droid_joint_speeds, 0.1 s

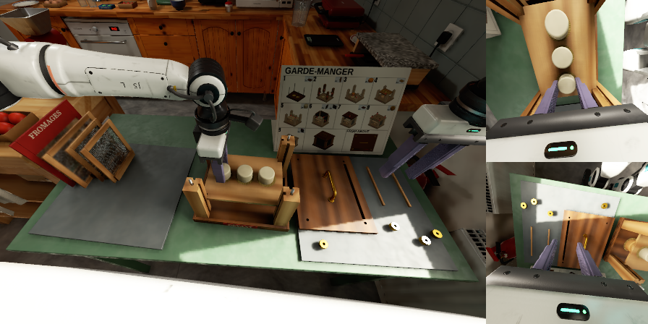R joints 86 68 -76 111 92 -99 41, 415 -329 198, 1 1 -100, -4 100 1, 50. L joints 97 29 -102 105 -87 80 -15, 424 95 126, 0 0 -100, -100 1 0, 43. Torso joints 403. Base. Head 6 53. Camera 144 7 544, 60 6 -79, 10 -99 0

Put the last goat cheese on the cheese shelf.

[0.00, 0.01, 0.00, 0.01, 0.00, 0.00, 0.00, 0.61, 0.02, 0.00, 0.02, 0.01, 0.02, 0.02, 0.01, 0.52, 0.000, 0.000, 0.000, 0.00, 0.00, 0.00]
